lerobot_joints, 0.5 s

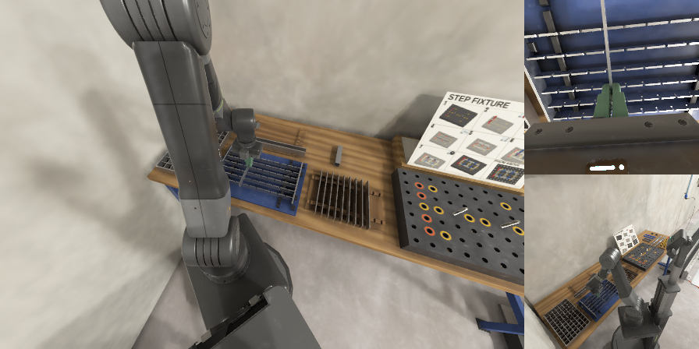R joints 31 30 111 -1 39 19, 333 -243 70, 0 0 -100, -77 -64 1, 2. Torso joints 480. Base. Head -32 54. Camera -107 -39 659, 50 -30 -81, -52 -85 0
{"j1.pos": 31.1, "j2.pos": 30.1, "j3.pos": 111.3, "j4.pos": -0.6, "j5.pos": 38.7, "j6.pos": 19.3, "grip.pos": 2, "t1.pos": 480.0, "forward.pos": 0.0, "left.pos": 0.0, "turn_left.pos": 0.0, "pan.pos": -31.6, "tilt.pos": 54.3}

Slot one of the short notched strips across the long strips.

{"j1.pos": 19.1, "j2.pos": 32.1, "j3.pos": 107.3, "j4.pos": 0.0, "j5.pos": 40.5, "j6.pos": 30.9, "grip.pos": 0, "t1.pos": 480.0, "forward.pos": 0.1, "left.pos": 0.1, "turn_left.pos": 0.0, "pan.pos": -31.6, "tilt.pos": 54.3}
